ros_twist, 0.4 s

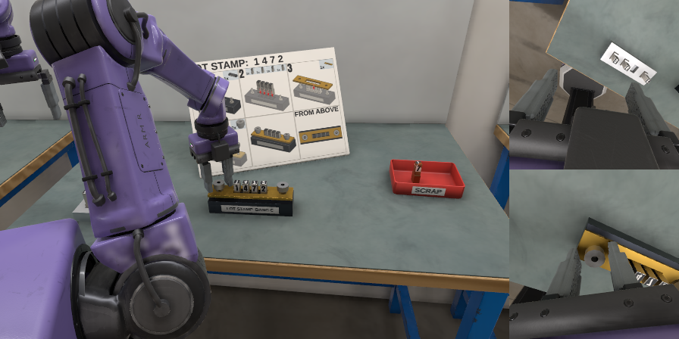R 463 -362 67, 0 1 -100, 22 -98 -1, 38. L 557 -6 249, 0 0 -100, 0 -100 0, 94. Camera -242 -290 519, 84 -19 -52, -25 -97 -5

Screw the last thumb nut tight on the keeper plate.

right_twist: {linear: {x: 0.000, y: -0.001, z: -0.001}, angular: {x: 0.00, y: 0.00, z: 0.00}}
right_gripper: {position: 0.032}
left_twist: {linear: {x: 0.000, y: 0.000, z: 0.000}, angular: {x: 0.00, y: 0.00, z: 0.00}}
left_gripper: {position: 0.094}
